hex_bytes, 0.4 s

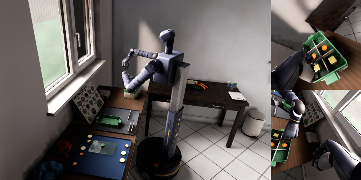R -71 831 2227, 0 100 0, -77 0 -64, 14, tips 15 32 125, 21 61 125, 4 61 126, -12 62 122, -28 63 109. L -34 1015 2021, -5 99 -13, -34 -14 -93, 10, tips 16 -29 124, 16 -63 125, 6 -45 63, -10 -43 56, -22 -41 51. Base. Camera 1119, 2 45 89, 100 -5 0

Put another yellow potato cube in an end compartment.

800800800800800800DC7800800800800800800800800800800800800800800800800800800800800800EC17F28BD8357E0743836800800800800800800800800800800800800
